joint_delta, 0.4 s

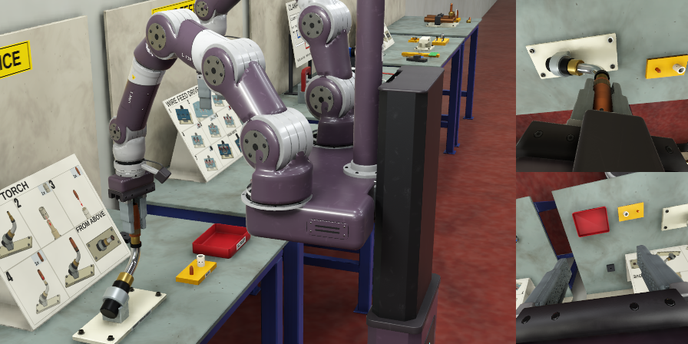R joints 15 10 4 112 0 54 -15, 391 -275 1215, 0 0 -100, 0 100 0, 94. L joints -21 40 21 89 0 30 3, 456 34 993, 0 0 -100, -32 -95 0, 25. Torso joints 846. Base. Camera -404 1474 1668, 34 -88 -32, -93 -36 -1

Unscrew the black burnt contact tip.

R500499500500500500500500 L499496500503498501510475
